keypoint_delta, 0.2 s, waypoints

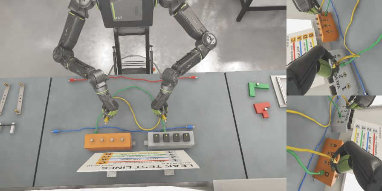R -192 1023 313, -32 71 -63, 92 8 -38, 3, tips 13 33 124, 16 59 125, 7 45 62, -10 43 55, -22 42 51. L 96 1024 320, 35 71 -61, 90 -8 42, 5, tips 15 -32 124, 16 -58 125, 7 -45 63, -10 -43 56, -22 -42 51. Base. Camera 1140, -1 92 39, 100 1 0

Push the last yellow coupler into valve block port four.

R504506494528500485522499494t507527489i505474488m500500500r500500500l500500500 L488506494474501484480500494t503473489i505525489m500500500r500500500l501501501 B500500500
